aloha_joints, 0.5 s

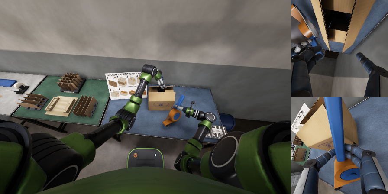R joints 40 -6 99 84 -102 56, 485 -277 214, 66 45 -61, 6 -83 -55, 16, tips 0 -16 144, 12 17 146, -12 17 147. L joints -25 34 79 9 -66 -140, 653 -151 331, -6 -58 -81, 100 0 -7, 87, tips 0 53 146, 12 -52 147, -12 -52 147. Torso joints 768. Base. Head 0 57. Camera 103 3 961, 54 0 -84, 0 -100 0
[-0.445, 0.588, 1.387, 0.153, -1.154, -2.445, 0.69, 0.000, 0.053, 0.146, 0.012, -0.052, 0.147, -0.012, -0.052, 0.147, 0.693, -0.112, 1.729, 1.466, -1.780, 0.976, 0.13, 0.000, -0.016, 0.144, 0.012, 0.017, 0.146, -0.012, 0.017, 0.147, 0.768, 0.000, 0.000, 0.000, 0.001, 0.996]

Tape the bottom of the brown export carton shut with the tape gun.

[-0.447, 0.593, 1.377, 0.151, -1.151, -2.444, 0.70, 0.000, 0.053, 0.146, 0.012, -0.052, 0.147, -0.012, -0.051, 0.147, 0.695, -0.106, 1.722, 1.466, -1.784, 0.982, 0.01, 0.000, 0.002, 0.136, 0.012, 0.000, 0.139, -0.012, -0.007, 0.136, 0.768, -0.016, 0.040, 0.011, 0.003, 0.996]
